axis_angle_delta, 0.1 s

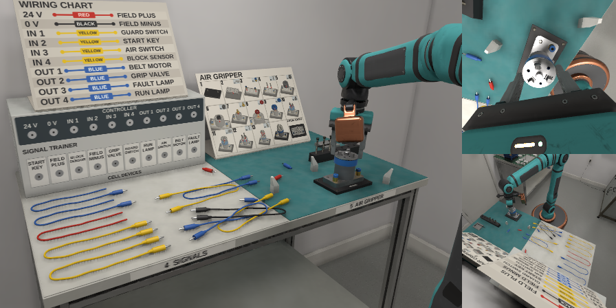R 590 -23 100, 0 0 -100, -53 -84 0, 64. Base. Camera -397 497 485, 92 -17 -35, -17 -98 2

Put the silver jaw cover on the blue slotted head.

position: 0.0 0.0 -0.1; rotation: -0.06 -0.40 -0.92 0.5; gripper: 5.4
base: 0.0 0.0 0.0
